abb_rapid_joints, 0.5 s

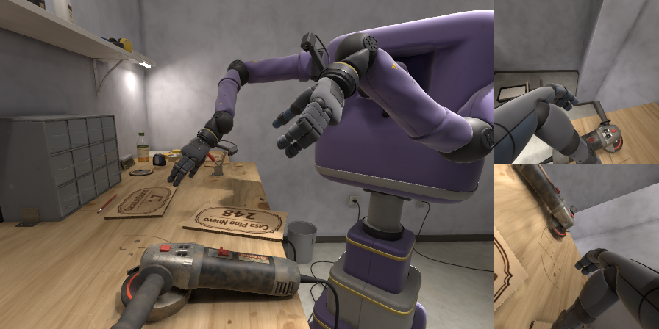R joints 89 62 -125 98 7 -32 61, 536 -405 143, 35 -40 -85, 86 49 12, 83, tips 17 -11 104, 26 92 107, 7 92 107. L joints 43 -13 -34 87 -9 -88 102, 574 -49 299, 38 -62 -68, -68 -69 25, 83, tips 17 11 104, 26 -92 107, 7 -92 107. Torso joints 514. Camera 906 175 339, -72 -66 -23, -68 74 1
T_ROB_R: MoveAbsJ [88.9,61.5,-124.8,97.9,6.8,-32.3,60.7], vmax, fine, tool0;
T_ROB_R: g_MoveTo 82.6;
T_ROB_R: Set_thumb [17.1,-10.9,104.1];
T_ROB_R: Set_index [26.3,91.8,106.8];
T_ROB_R: Set_middle [7.2,91.8,106.8];
T_ROB_L: MoveAbsJ [42.9,-13.3,-34.0,87.2,-9.3,-88.3,101.8], vmax, fine, tool0;
T_ROB_L: g_MoveTo 82.6;
T_ROB_L: Set_thumb [17.1,11.4,104.0];
T_ROB_L: Set_index [26.3,-91.9,106.8];
T_ROB_L: Set_middle [7.2,-91.9,106.8];
Set_torso [514.3];

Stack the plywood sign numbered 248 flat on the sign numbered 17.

T_ROB_R: MoveAbsJ [72.6,56.3,-119.2,85.3,-3.6,-34.0,70.3], vmax, fine, tool0;
T_ROB_R: Set_thumb [17.1,-11.0,104.0];
T_ROB_R: Set_index [26.3,92.3,106.6];
T_ROB_R: Set_middle [7.2,91.3,106.5];
T_ROB_L: Set_thumb [16.7,12.1,104.0];
T_ROB_L: Set_index [26.3,-92.4,106.6];
T_ROB_L: Set_middle [7.2,-91.7,106.9];
